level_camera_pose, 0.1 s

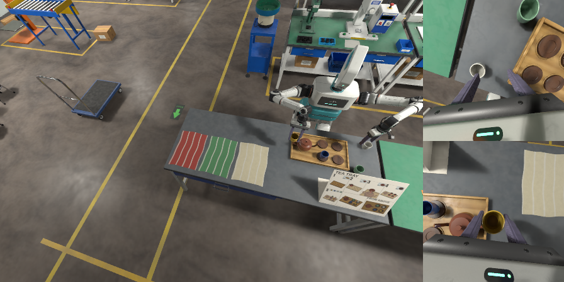R 543 1317 780, -13 93 -34, -94 -1 35, 57. L 1106 1363 756, 0 100 0, -97 0 -25, 82. Base. Camera 2284, -7 85 52, 100 8 0
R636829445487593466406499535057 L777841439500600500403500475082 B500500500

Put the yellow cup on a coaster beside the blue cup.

R646829442490593465403499526040 L786842442500600500404500470087
